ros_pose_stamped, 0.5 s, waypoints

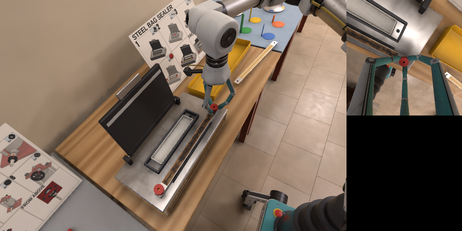R 474 -128 964, 1 0 -100, -12 -99 0, 23, tips 0 -19 199, 15 8 198, -15 11 199. Base. Camera 322 304 1532, 38 -48 -79, -87 -47 -13
pose: {position: {x: 0.4735, y: -0.1283, z: 0.9641}, orientation: {x: 0.998, y: -0.060, z: 0.004, w: 0.002}}
gripper: {position: 0.0233}
thumb: {thumb_x: 0.0000, thumb_y: -0.0185, thumb_z: 0.1988}
index: {index_x: 0.0149, index_y: 0.0085, index_z: 0.1985}
middle: {middle_x: -0.0149, middle_y: 0.0111, middle_z: 0.1989}
base: {forward: 0.0000, left: 0.0000, turn_left: 0.000}

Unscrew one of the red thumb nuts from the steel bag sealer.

pose: {position: {x: 0.4706, y: -0.1252, z: 0.9650}, orientation: {x: 0.851, y: 0.525, z: 0.003, w: -0.001}}
gripper: {position: 0.0084}
thumb: {thumb_x: 0.0000, thumb_y: -0.0051, thumb_z: 0.1943}
index: {index_x: -0.0020, index_y: -0.0001, index_z: 0.1915}
middle: {middle_x: -0.0027, middle_y: -0.0042, middle_z: 0.1929}
base: {forward: 0.0000, left: 0.0001, turn_left: 0.000}
